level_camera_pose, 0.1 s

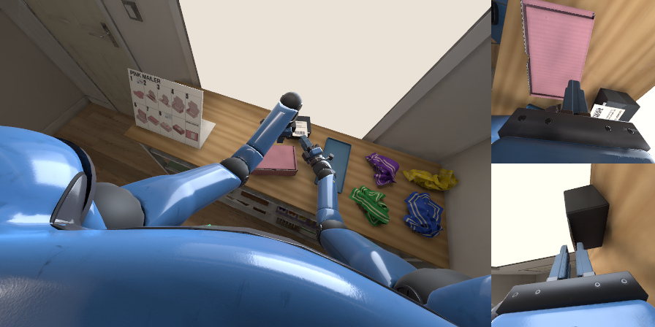R 290 744 532, -33 4 94, 0 100 -4, 16. L 159 679 480, 0 100 0, 6 0 100, 0. Camera 820, 0 88 47, 100 0 0
R572686383467504594500600496016 L540670370500600500506500600000

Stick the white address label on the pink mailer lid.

R571686386467504594500600496027
